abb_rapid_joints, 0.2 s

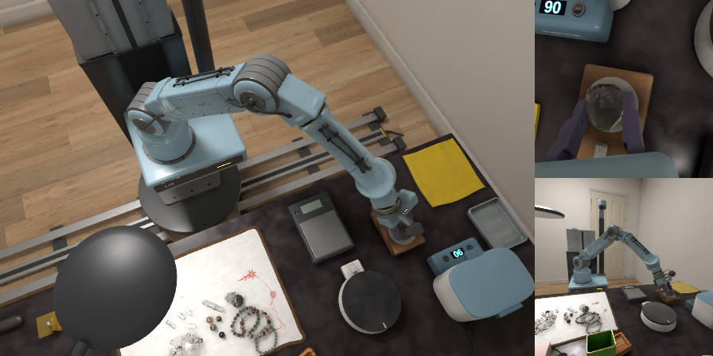R joints -46 47 -6 80 -36 22 -137, 619 456 46, 59 24 -77, 36 -93 -1, 40. Torso joints 355. Camera 746 44 970, -39 17 -91, 39 92 0
MoveAbsJ [-46.1,47.0,-5.9,79.6,-35.6,21.7,-137.3], vmax, fine, tool0;
g_MoveTo 40.2;
Set_torso [354.8];

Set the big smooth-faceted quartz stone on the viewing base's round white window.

MoveAbsJ [-45.6,47.0,-5.6,79.7,-35.8,22.1,-137.9], vmax, fine, tool0;
g_MoveTo 72.0;
